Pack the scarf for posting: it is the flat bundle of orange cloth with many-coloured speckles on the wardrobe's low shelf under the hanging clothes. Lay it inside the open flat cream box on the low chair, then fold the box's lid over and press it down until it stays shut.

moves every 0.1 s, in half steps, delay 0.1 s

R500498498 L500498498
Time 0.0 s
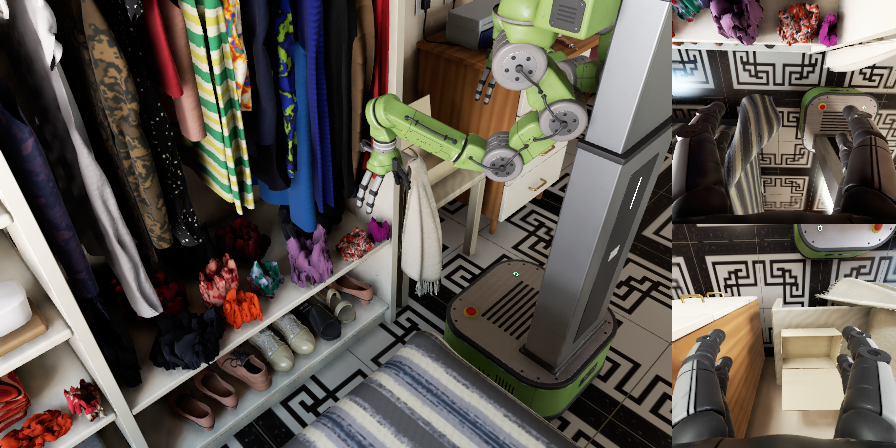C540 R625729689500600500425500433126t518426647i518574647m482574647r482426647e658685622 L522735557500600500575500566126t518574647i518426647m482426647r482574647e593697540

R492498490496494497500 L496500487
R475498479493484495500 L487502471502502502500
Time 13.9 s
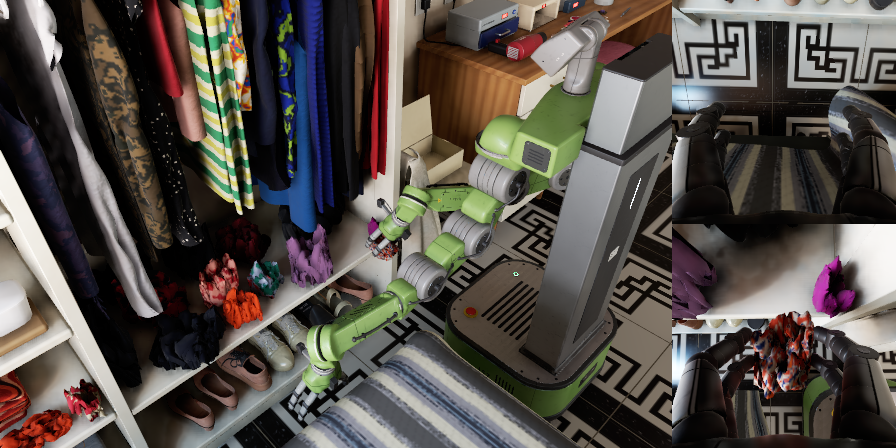C540 R525795578468589533574502568066t519457649i518539649m482538649r482456649e616751586 L474814456487598515575500566126t518574647i518426647m482426647r482574647e542753497

R604462541
R601464549499502494500m500493499
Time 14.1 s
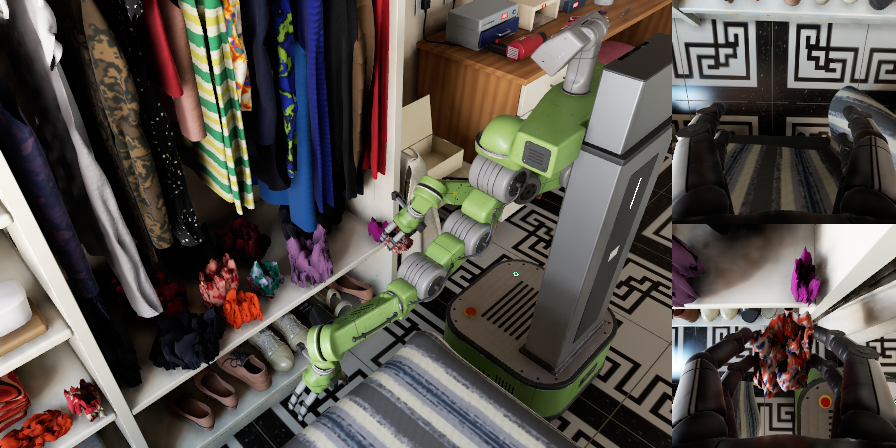C540 R536791581469590531573502568066t519457649i518539649m482538649r482456649e625753589 L474814456487598515575500566126t518574647i518426647m482426647r482574647e542753497

R598464554499502494500e573508533
R595464560e565520532 Le498502500
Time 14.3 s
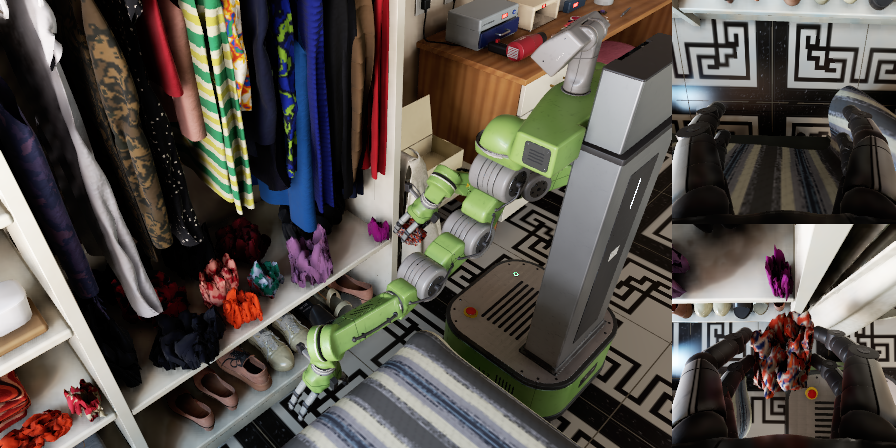C540 R547787585470591530573502568066t519457649i518539649m482538649r482456649e634754593 L474814456487598515575500566126t518574647i518426647m482426647r482574647e542753497

R592466567e561522531 Le498498500
R589466573501502496500m500493500
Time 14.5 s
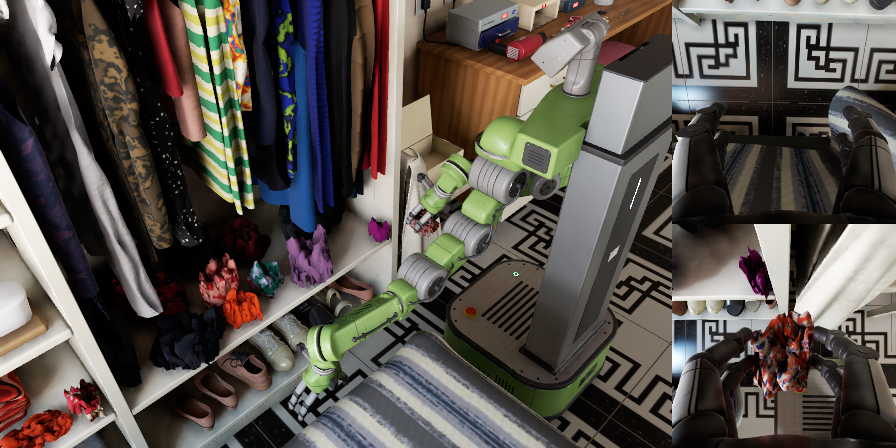C540 R557783591471591529573502568066t519457649i518539649m482538648r482456649e642756597 L475814456487598515575500566126t518574647i518426647m482426647r482574647e542754497

R584468578 L502498500
R579472581
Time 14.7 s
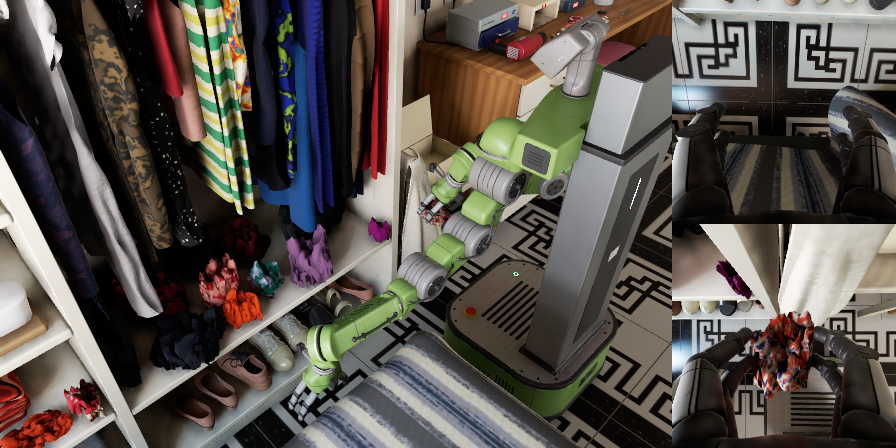C540 R566780599471591529573502568066t519457649i518539649m482538649r482456649e650758600 L475814456487598515575500566126t518574647i518426647m482426647r482574647e542753497

R574476588
R566478595503502496500m500492499
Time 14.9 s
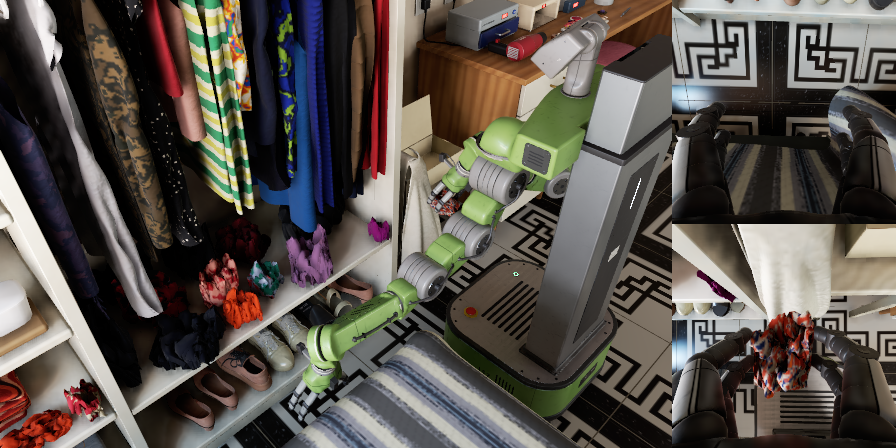C540 R574776607471591529573502568066t519457649i518539649m482538649r482456649e656760603 L475814456487598515575500566126t518574647i518426647m482426647r482574647e542753497

R559482602
R550488608504504499500
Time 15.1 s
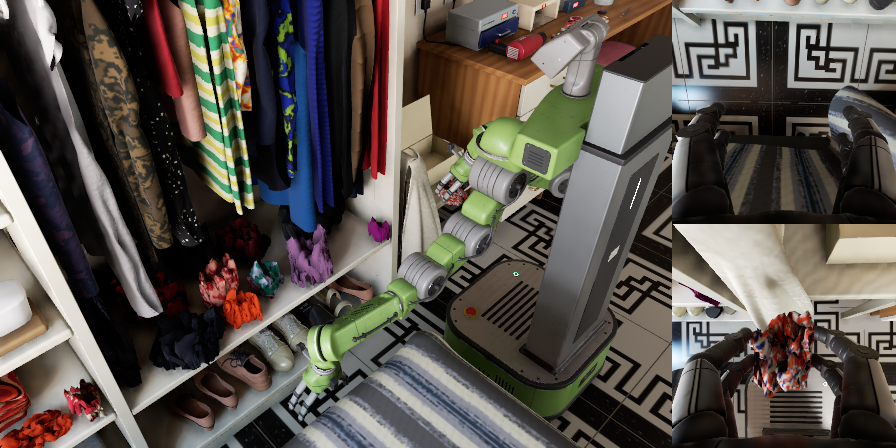C540 R581774617471591529573502568066t519457649i518539649m482538649r482456649e662761605 L475814456487598515575500566126t518574647i518426647m482426647r482574647e542753497

R537494612
R526498614504504501500
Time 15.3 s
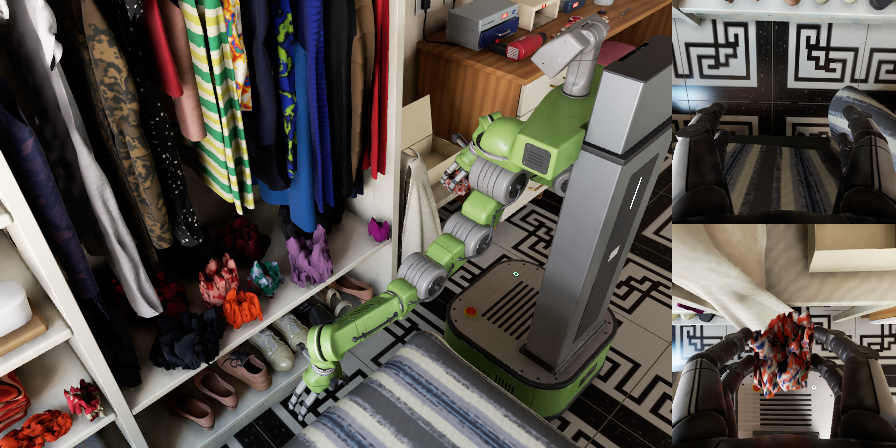C540 R586772628471591530574501567066t519457649i518539649m482538649r482456649e666761606 L475814456487598515575500566126t518574647i518426647m482426647r482574647e542753497

R515504619504504501500
R503510618506504501500
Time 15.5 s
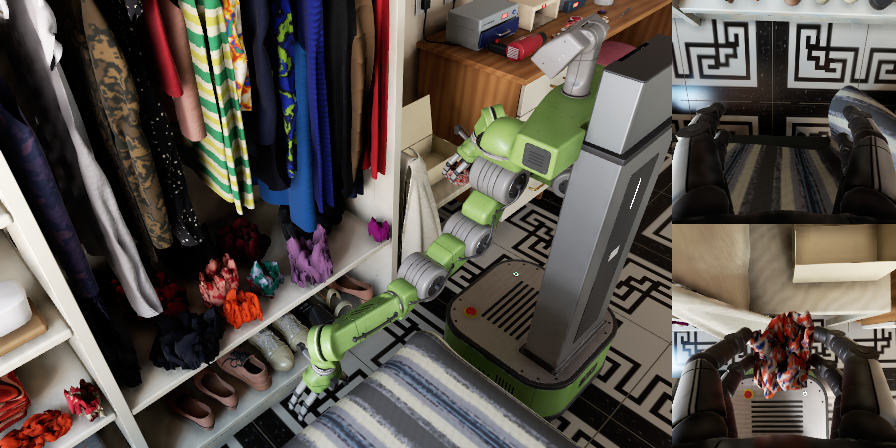C540 R589772639471591531575501566066t519457649i518539649m482538649r482456649e666762606 L475814456487598515575500566126t518574647i518426647m482426647r482574647e542753497

R493514617
R485518615506502503500
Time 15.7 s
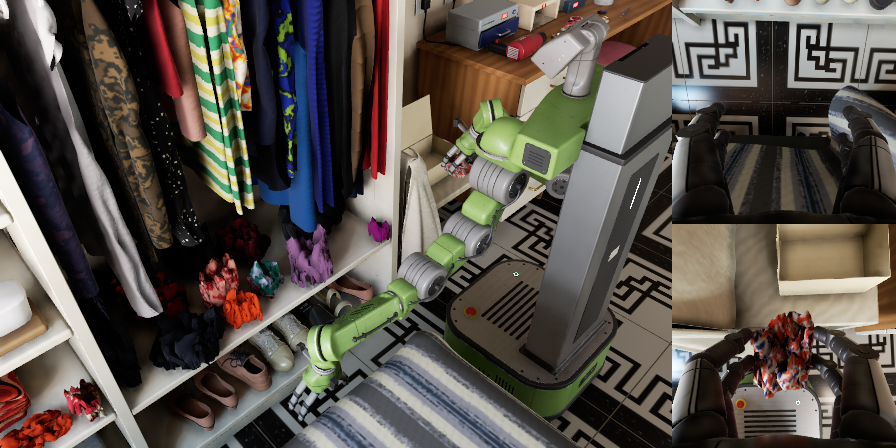C540 R589773652471590532576501566066t519457649i518539649m482538649r482456649e662764607 L475814456487598515575500566126t518574647i518426647m482426647r482574647e542753497

R479522614506504503500
R474526611
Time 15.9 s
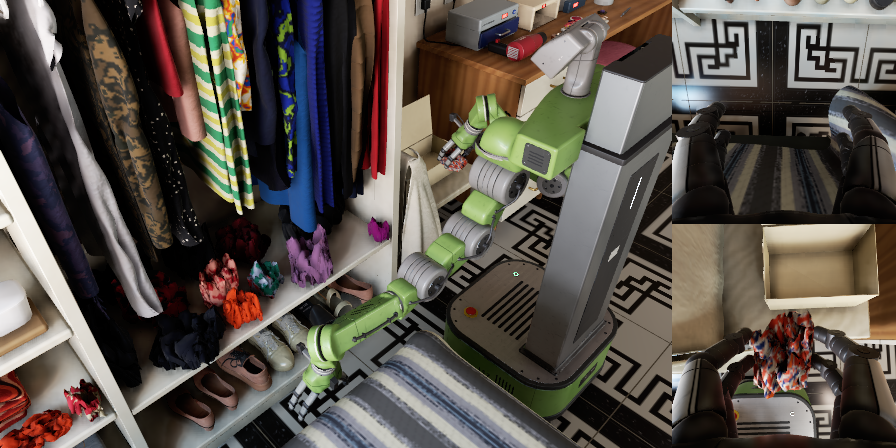C540 R587775664471590533576501565066t519457649i518539649m482538649r482456649e658765611 L475814456487598515575500566126t518574647i518426647m482426647r482574647e542753497

R470528610504502503500
R468528610506502503500
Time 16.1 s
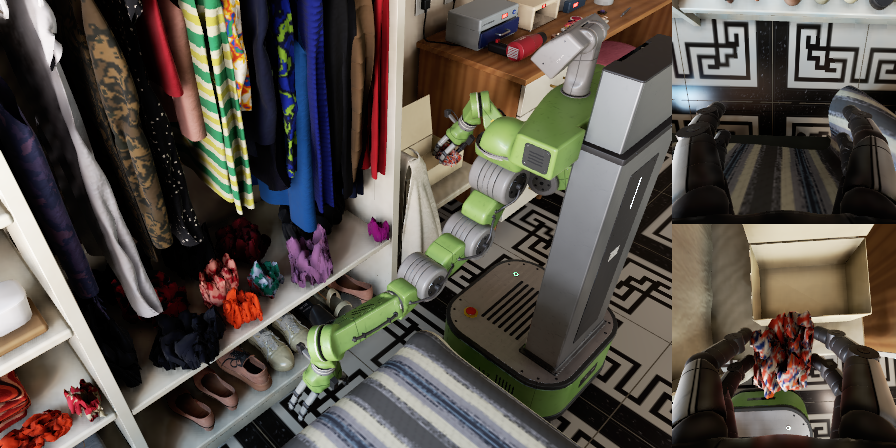C540 R584777675471589534577500564066t519457649i518539649m482538649r482456649e652766616 L475814456487598514575500566126t518574647i518426647m482426647r482574647e542753497

R466528608506504503500
R469528604
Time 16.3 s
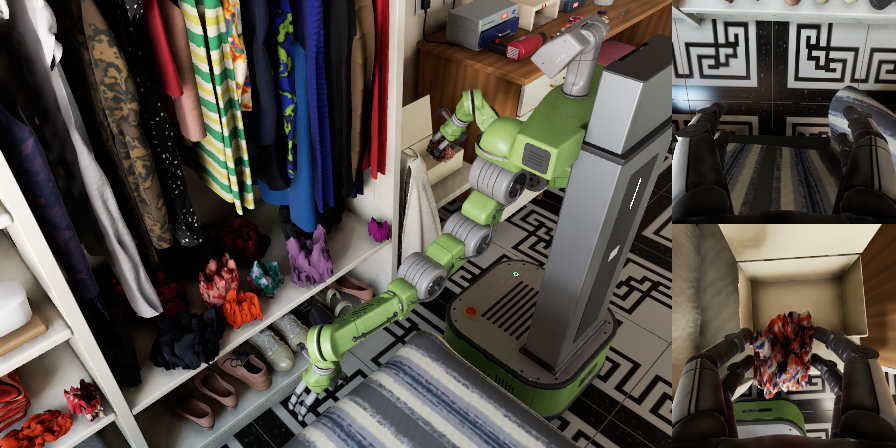C540 R581780687471589535577500564066t519457649i518539649m482538649r482456649e648767622 L475814456487598514575500566126t518574647i518426647m482426647r482574647e542753497

R475524591503502505500
R483518570503502505500
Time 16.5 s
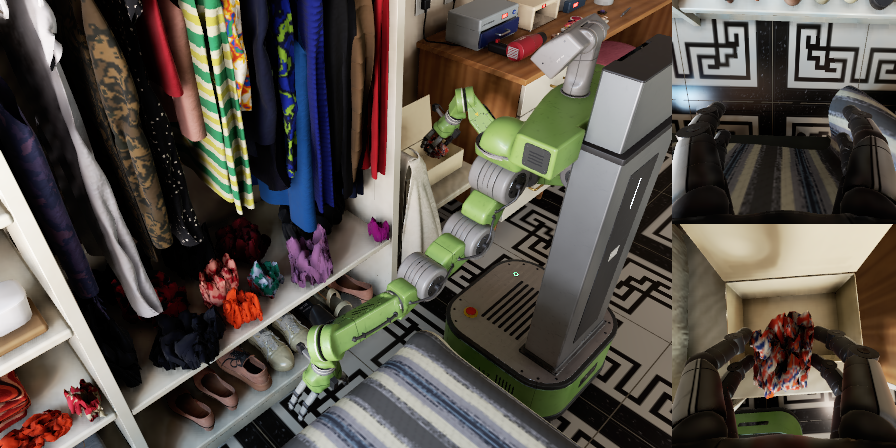C540 R577783697471589536578500563066t519457649i518539649m482538649r482456649e643766628 L474814456487598514575500566126t518574647i518426647m482426647r482574647e542753497

R490510543
R496504520
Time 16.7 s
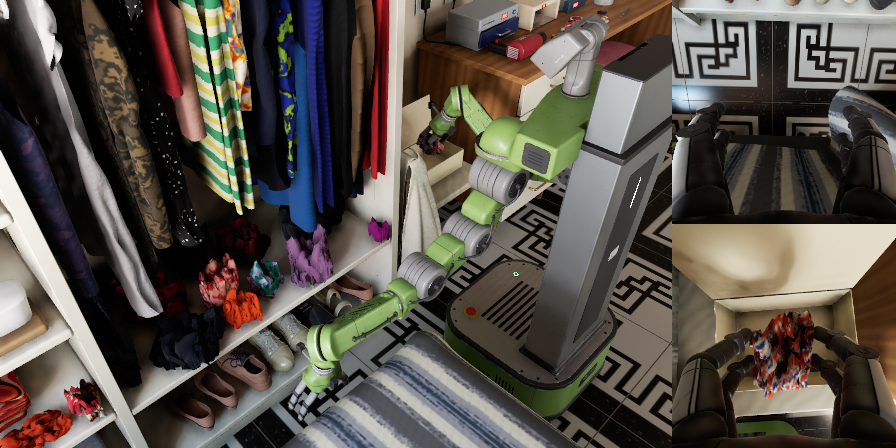C540 R575786705470588537578500562066t519457649i518539649m482538649r482456649e641766633 L474814456487598514575500566126t518574647i518426647m482426647r482574647e542753497

hold
hold
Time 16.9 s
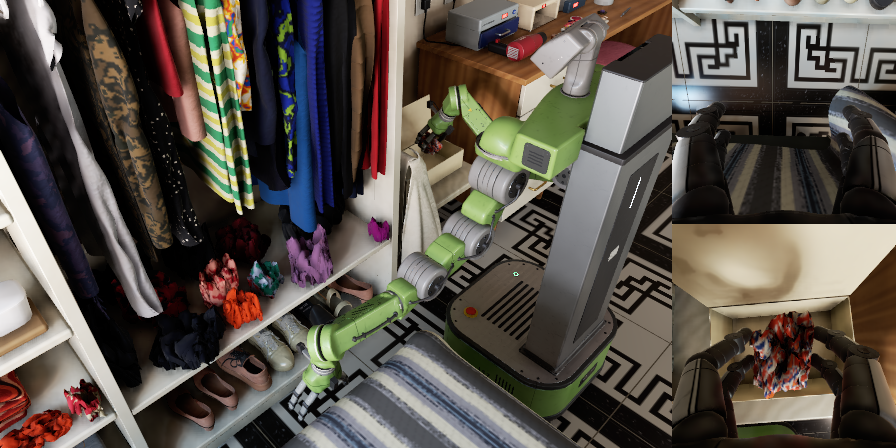C540 R574786708470588537578500562066t519457649i518539649m482538649r482456649e640766634 L475814456487598514575500566126t518574647i518426647m482426647r482574647e542753497

hold
hold
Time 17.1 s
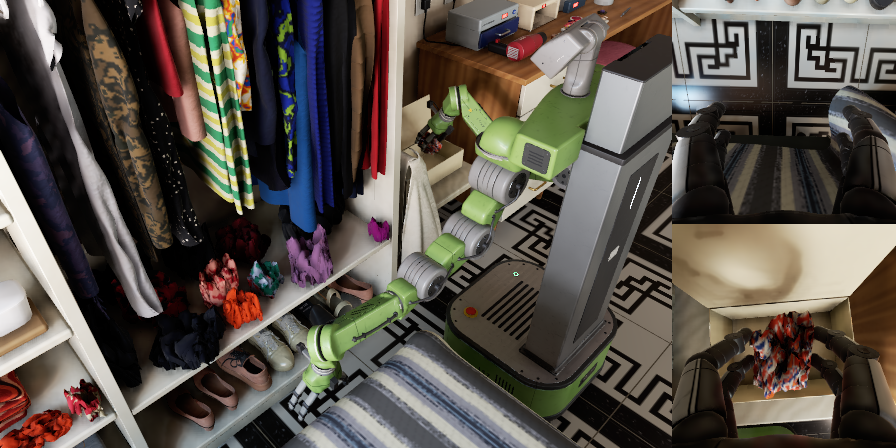C540 R574786708470588538578500562066t519457649i518539649m482538649r482456649e640766634 L475814456487598514575500566126t518574647i518426647m482426647r482574647e542753497

hold
R500500498
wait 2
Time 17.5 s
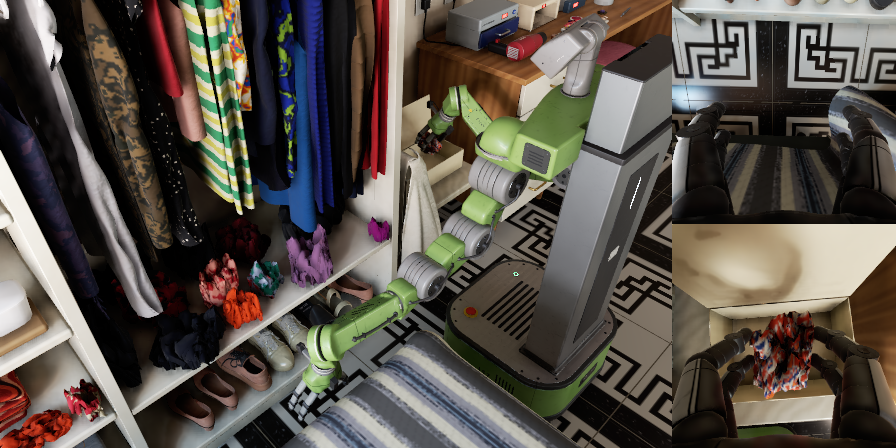C540 R574786708470588538578500562066t519457649i518539649m482538649r482456649e640766634 L475814456487598514575500566126t518574647i518426647m482426647r482574647e542753497

R502500500
hold
R502502500
R500518502
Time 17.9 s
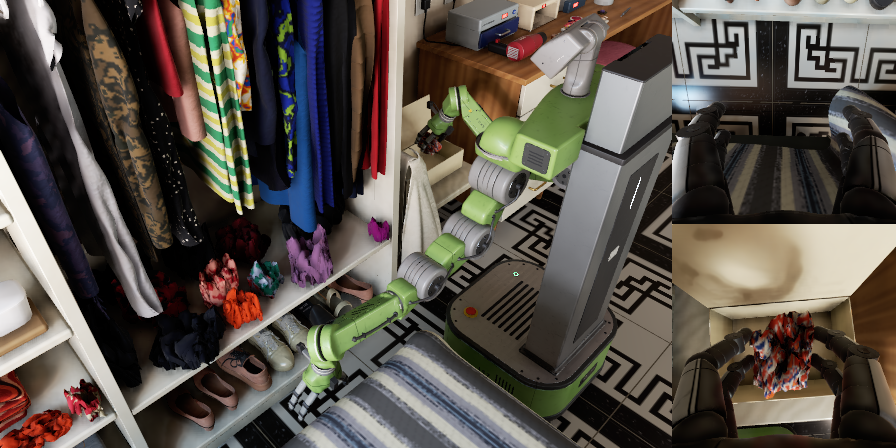C540 R574786708470588538578500562066t519457649i518539649m482538649r482456649e640766634 L475814456487598514575500566126t518574647i518426647m482426647r482574647e542753497

R497540504
R495564505
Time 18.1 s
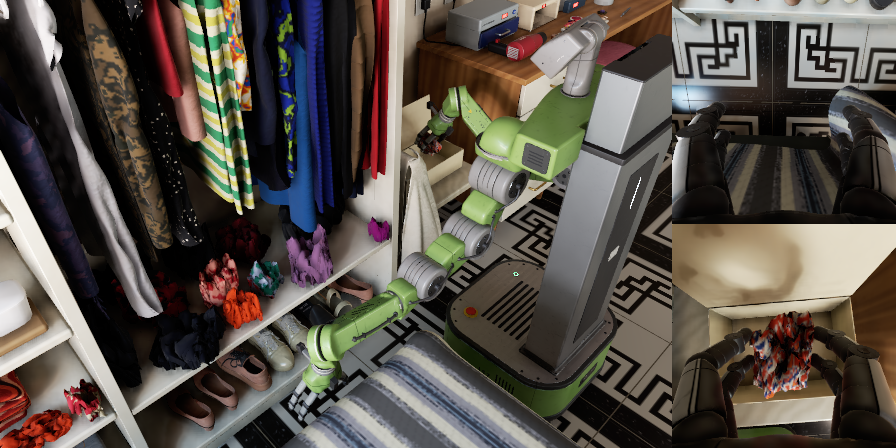C540 R574788708470588538579500562066t519457649i518539649m482538649r482456649e640767634 L475814456487598514575500566126t518574647i518426647m482426647r482574647e542753497

R493578505
R493580503
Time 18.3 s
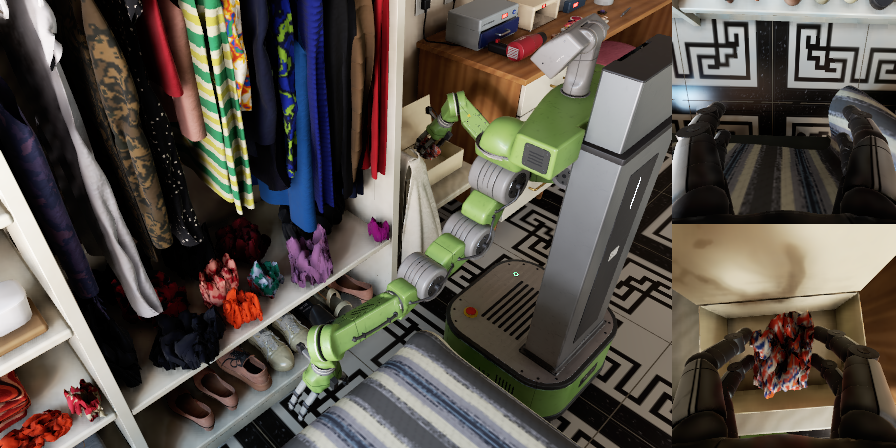C540 R573794708470588538579500562066t519457649i518539649m482538649r482456649e641769633 L475814456487598514575500566126t518574647i518426647m482426647r482574647e542753497

R495572503
R500556502
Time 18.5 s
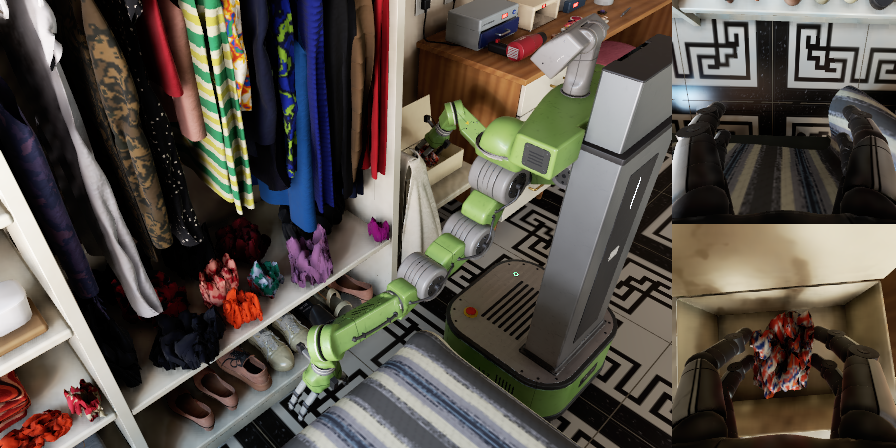C540 R572803709470588537579500562066t519457649i518539649m482538649r482456649e641772632 L475814456487598514575500566126t518574647i518426647m482426647r482574647e542753497

R500540500t500499501i500494500m500494500r500510500
R502520500t500500501i500498500m500498500r500504500
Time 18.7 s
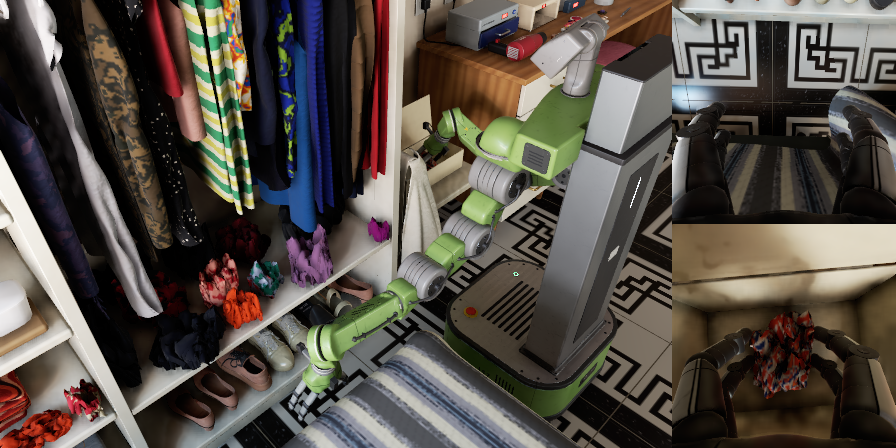C540 R572810709470588537578500562066t519457649i518539649m482538649r482456649e642774631 L475814456487598514575500566126t518574647i518426647m482426647r482574647e542753497

Rt500499500i500501500m500501500r500499500
Ri500501500m500501500r500499500
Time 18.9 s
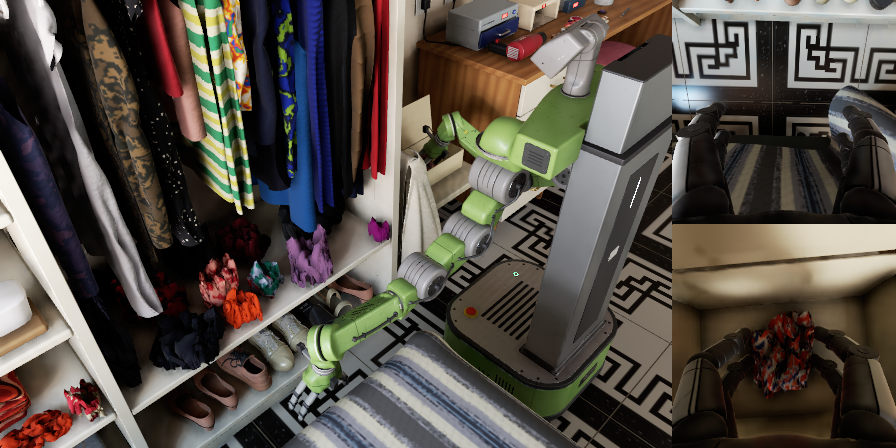C540 R572812709470588538579500562068t519456649i518539649m482538649r482455649e642775631 L475814456487598514575500566126t518574647i518426647m482426647r482574647e542753497

Rt500498499i500502500m500502500r500499500
Rt500498500i500503500m500502500r500499500
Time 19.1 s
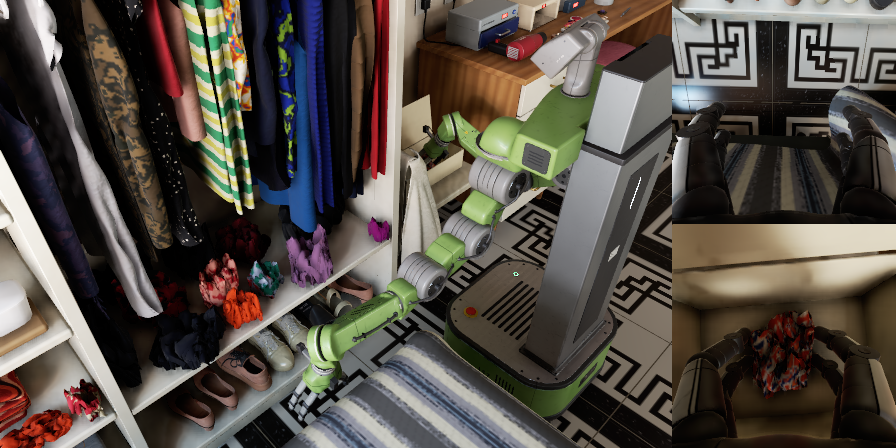C540 R572812709470588538579500562070t519455649i518541649m482539649r482453649e642775631 L475814456487598514575500566126t518574647i518426647m482426647r482574647e542753497

Rt500494500i500507499m500507499r500495500
Rt500487499i500518498m500519498r500485499
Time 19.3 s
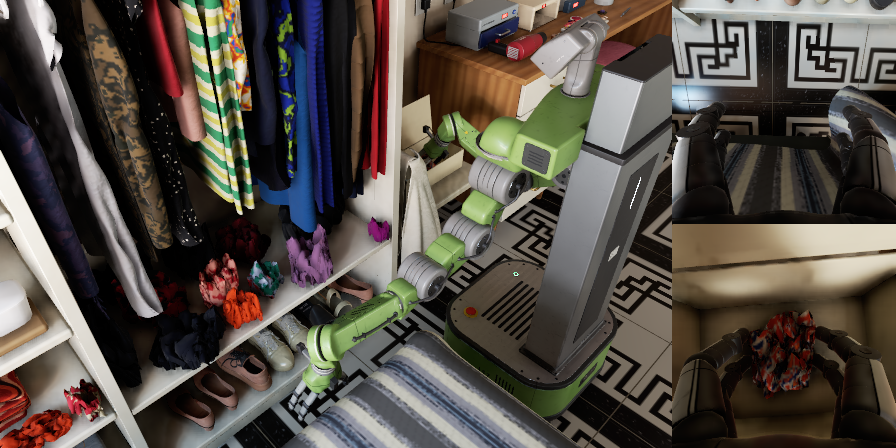C540 R572812709470588538579500562073t519453649i518542649m482541649r482452649e643775631 L475814456487598514575500566126t518574647i518426647m482426647r482574647e542753497

Rt500482498i500520498m500523497r500480498
Rt500482498i500521498m500522498r500479498
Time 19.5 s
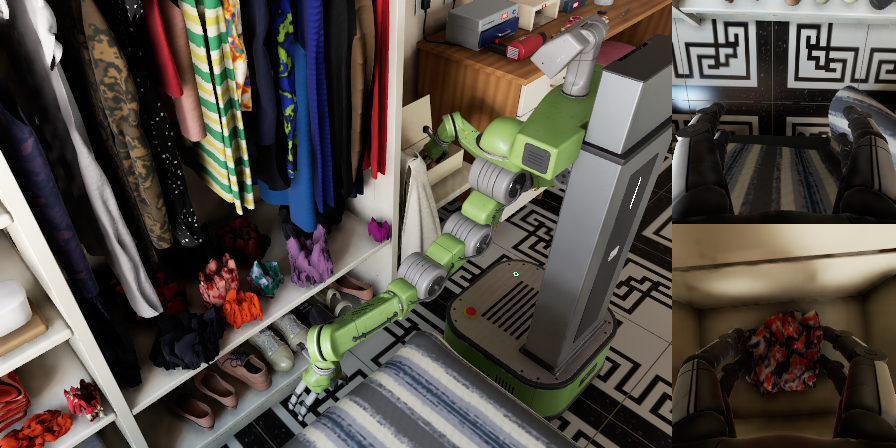C540 R572813709470588538578500562091t519445649i518552648m482551648r482444649e643775631 L475814456487598514575500566126t518574647i518426647m482426647r482574647e542753497

Rt500485499i500515499m500516499
Rt499494500r500493499
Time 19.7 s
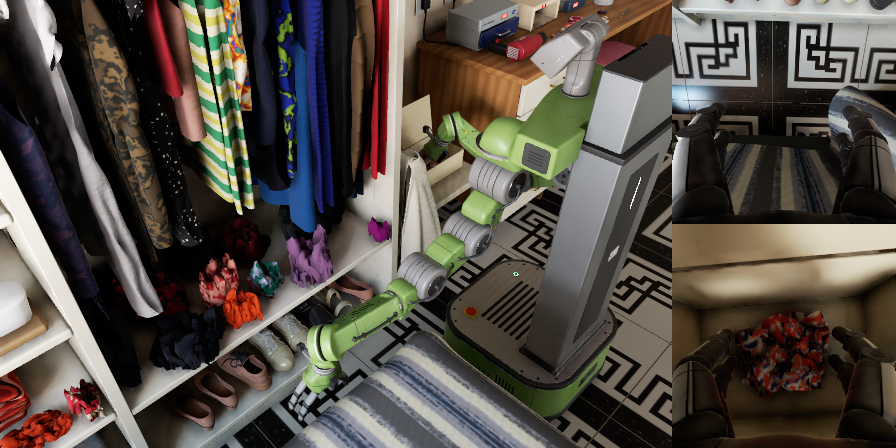C540 R572813709470588538578500562116t519433647i518565647m482565647r482430647e643775631 L475814456487598514575500566126t518574647i518426647m482426647r482574647e542753497

Rt499498500r500499500
Rr500502500
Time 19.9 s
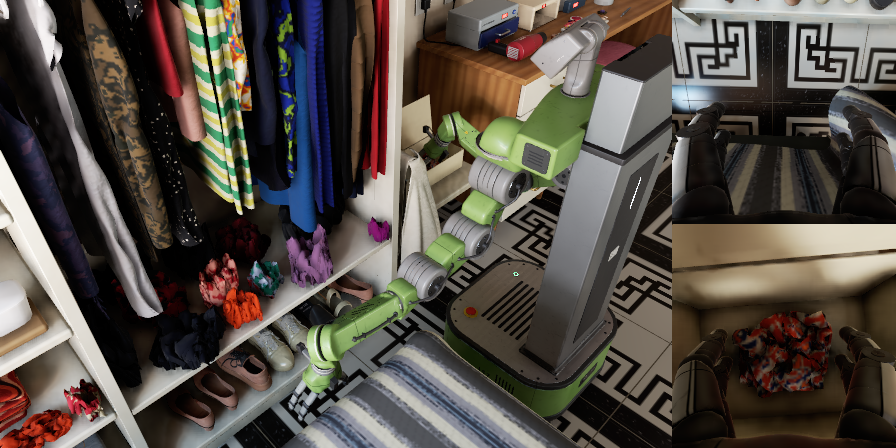C540 R572812709470588538578500562126t519429647i518571647m482571647r482427647e643775631 L475814456487598514575500566126t518574647i518426647m482426647r482574647e542753497

Rt500500499
hold
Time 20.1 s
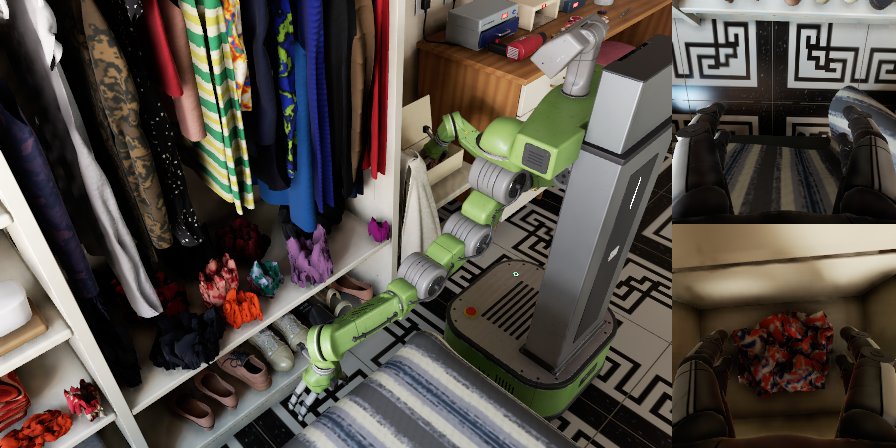C540 R572812709470588538578500562126t518429647i518571647m482572647r482428647e643775631 L475814456487598514575500566126t518574647i518426647m482426647r482574647e542753497

hold
R500480498502498500500
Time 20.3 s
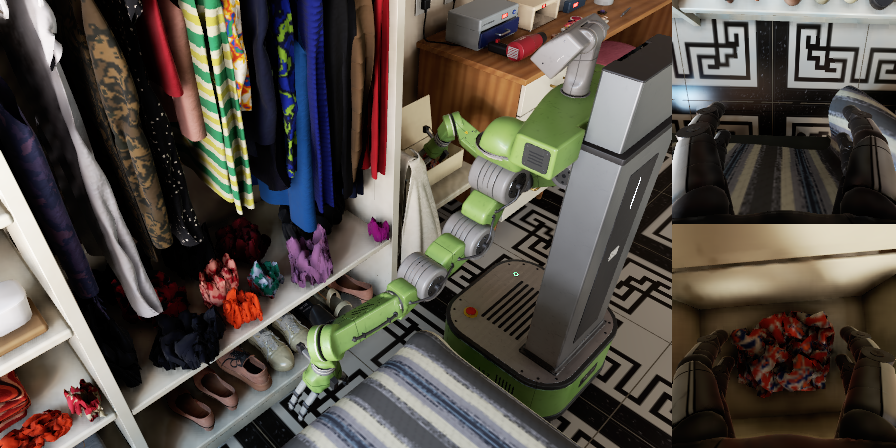C540 R572812709470588538578500562126t518429647i518571647m482572647r482429647e643775631 L475814456487598514575500566126t518574647i518426647m482426647r482574647e542753497

R500456498
R502430500
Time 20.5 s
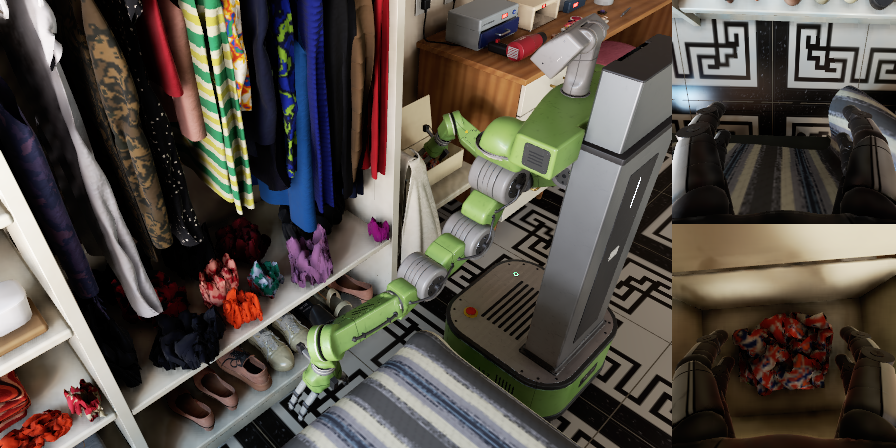C540 R572810709470587538578500563126t518429646i518571647m482572647r482429647e643775631 L475814456487598514575500566126t518574647i518426647m482426647r482574647e542753497

R502416502
R497402504500500502500
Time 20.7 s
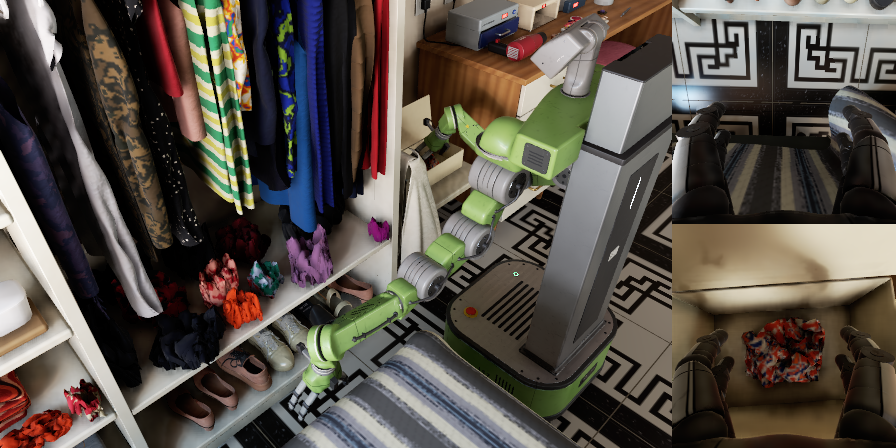C540 R572802709469587538578500563126t518429646i518571647m482572647r482429647e642773631 L475814456487598514575500566126t518574647i518426647m482426647r482574647e542753497

R495396507502500502500
R492392513504500503500
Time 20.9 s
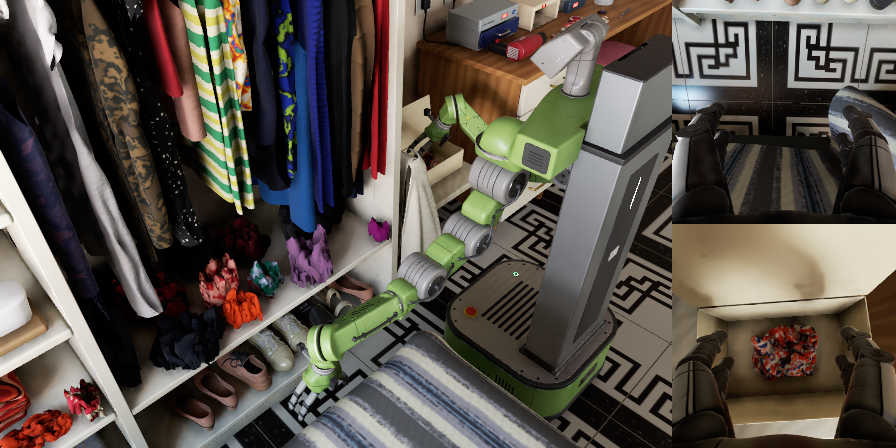C540 R572792709468587539578500563126t518429646i518571647m482572647r482429647e640769633 L475814456487598514575500566126t518574647i518426647m482426647r482574647e542753497

R487390516504500503500
R487388516504500503500
